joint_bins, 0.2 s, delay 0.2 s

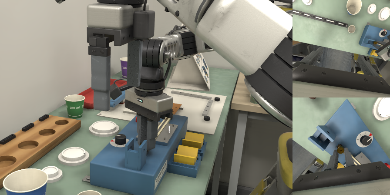R joints 77 -12 -85 82 -104 96 34, 332 147 909, 0 0 -100, 86 -51 0, 20. L joints 158 85 -127 116 -71 115 -147, 302 393 1112, 0 0 -100, 0 -100 0, 110. Torso joints 405. Base. Camera 122 837 1261, 28 -90 -32, -95 -31 4

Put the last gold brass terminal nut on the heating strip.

127 128 128 128 127 129 144 1 128 128 128 128 128 128 128 255 128 128 128 128
